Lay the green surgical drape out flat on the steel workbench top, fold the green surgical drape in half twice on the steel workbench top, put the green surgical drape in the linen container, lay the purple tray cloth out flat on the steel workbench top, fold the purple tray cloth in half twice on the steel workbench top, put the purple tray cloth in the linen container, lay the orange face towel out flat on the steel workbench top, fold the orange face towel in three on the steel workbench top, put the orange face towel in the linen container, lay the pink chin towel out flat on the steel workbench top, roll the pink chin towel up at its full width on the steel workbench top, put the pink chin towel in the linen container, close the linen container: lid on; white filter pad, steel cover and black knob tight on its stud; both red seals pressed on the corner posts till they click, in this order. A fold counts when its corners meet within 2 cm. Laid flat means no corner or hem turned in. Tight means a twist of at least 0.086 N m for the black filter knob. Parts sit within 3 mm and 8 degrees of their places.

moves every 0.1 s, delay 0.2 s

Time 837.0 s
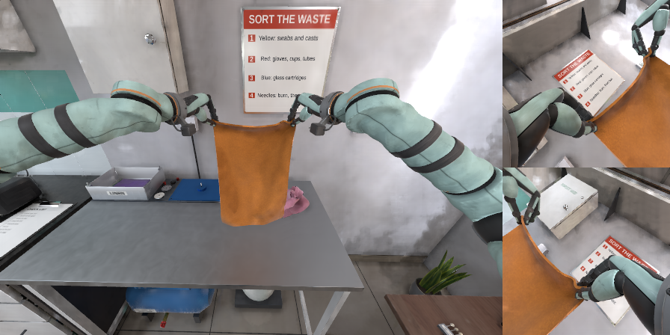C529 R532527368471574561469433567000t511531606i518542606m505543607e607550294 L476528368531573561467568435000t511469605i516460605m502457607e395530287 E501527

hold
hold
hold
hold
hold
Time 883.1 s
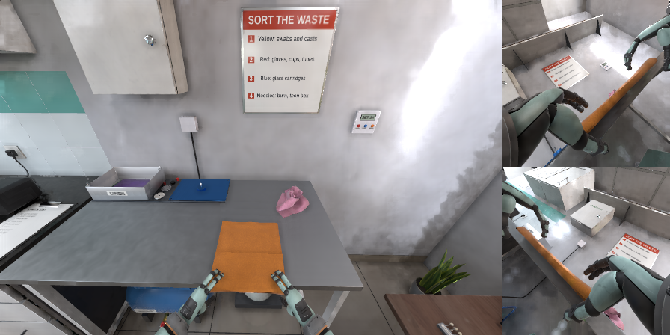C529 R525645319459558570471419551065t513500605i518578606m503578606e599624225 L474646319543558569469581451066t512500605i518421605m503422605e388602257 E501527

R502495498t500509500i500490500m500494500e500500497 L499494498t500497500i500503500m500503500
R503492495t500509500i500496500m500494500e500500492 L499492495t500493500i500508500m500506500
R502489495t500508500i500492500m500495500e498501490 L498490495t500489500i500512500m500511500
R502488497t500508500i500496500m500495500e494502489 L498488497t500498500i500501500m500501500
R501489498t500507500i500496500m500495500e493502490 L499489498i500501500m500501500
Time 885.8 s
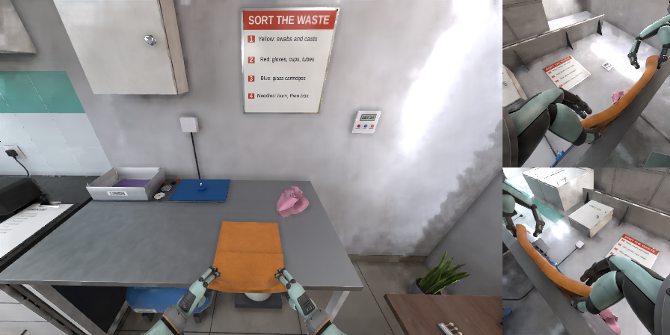C529 R526640320459558570471419551028t513519604i518559605m503561605e598624221 L473641319543558569469581450027t513479604i518440605m503439605e386599257 E501527

R501502497t500504500i500493500m500495500 L499502497t500496500i500506500m500505500
R501502498t500503500i500494500m500495500 L499501498t500496500i500506500m500505500
Ri500494500
Rt500504500i500493499m500495500 Lt500495500i500507500m500505500
Rt500505500i499493499m500495500 Lt500495500i500508499m500505500
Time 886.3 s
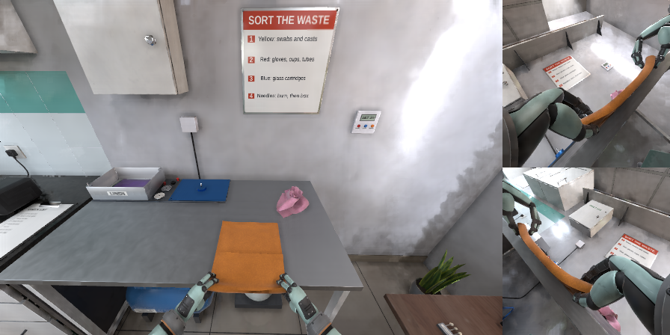C529 R527642319459558570471419551012t513526604i518549606m503552605e600623222 L472643318543558569469581450012t513473605i518449606m503448605e386600256 E501527

Rt500506500i499492498m500495500 Lt500494500i500509499m500505500
Rt500507500m500494500 Lt500497499i500507498m500506499
Rt500503499i500497499m500494500 Li499505499m500507499
Rm500494499 Lm500507499
Rt500512497i499494498m500497498 Lm500507499
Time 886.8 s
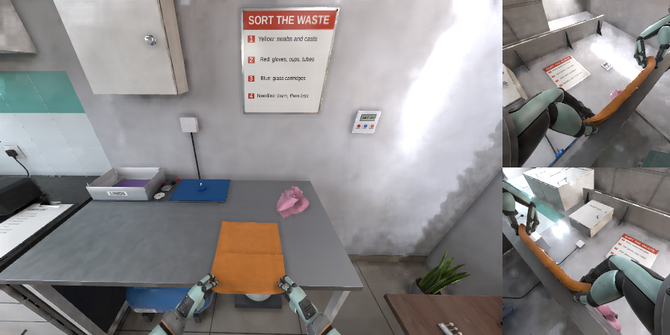C529 R527642319459558570471419551006t513526606i518545606m503545606e600623223 L472643318543558569469581450006t513472606i518454607m503453606e386600256 E501527

Rt501519495i499490496m501496497 Lt500492498i500506498m500503498
Rt502525492i498486494m501495496 Lt500485496i499511496m501505497
Rt502525491i498485494m501493496 Lt501478493i499515494m501507496
Lt502476492i498515494m501508496
Ri502484494
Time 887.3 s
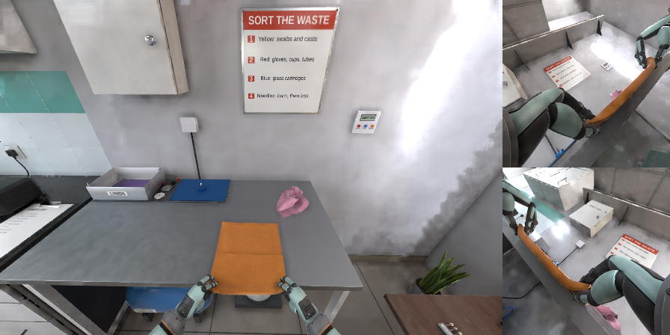C529 R527642319459558570471419551004t512528606i518545606m504543606e600623223 L472643318543558569469581451004t513474606i518457606m503456606e386600256 E501527

hold
Lt501477491
Li496515493m501508496
R502498501498500499500e500500500 L501496501499501502500
R501492502496498498500e499501499 L500492502496502503500
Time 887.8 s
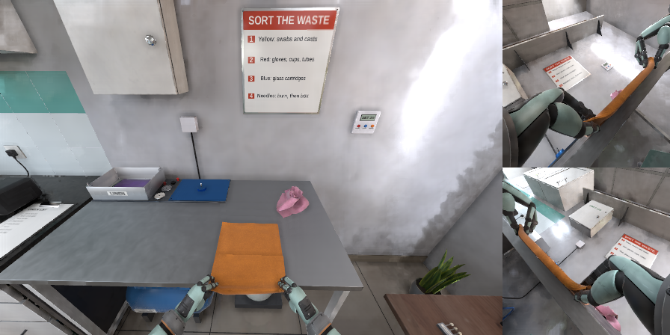C529 R527642319459558570471419550003t511528606i514544606m504543606e600623223 L472643318543558569469581450002t514472606i520458606m503457606e386600256 E501527

R498482504495496497500e523487526 L500486504493503504500t500477491
R498477506492495495500 L500480507491504506500
R502480508488495493500 L500478509490505508500
R502481509487494492500 L501478510489506508500
R501480511487494492500 L501477511489506508500
